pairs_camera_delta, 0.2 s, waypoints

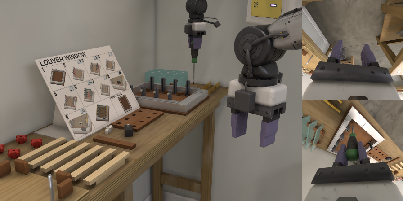R 198 -248 1556, 0 96 28, 36 27 -90, 29. L 199 66 672, 0 96 28, 66 21 -73, 52. Base. Camera 453, 0 -96 -28

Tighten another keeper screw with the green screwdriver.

R: position x=+9 y=-4 z=+16 rotation rx=+0.0 ry=+1.7 rz=+0.6 grip=-28 | L: position x=+0 y=+0 z=+0 | base forward=+0 left=+0 turn_left=+0.0
